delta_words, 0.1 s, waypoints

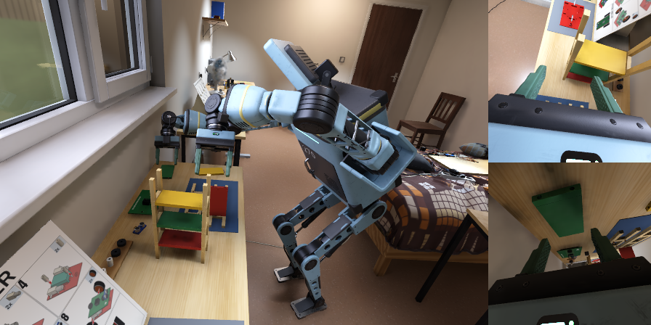R -309 533 1021, 10 77 -64, 99 -1 14, 69. L -58 341 620, 1 71 -71, -100 0 -1, 76. Base. Camera 581, 4 44 90, 100 -10 0

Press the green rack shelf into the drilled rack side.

R right 0 tipaway 0 L down 1 away 1 tipaway 0 B500500500
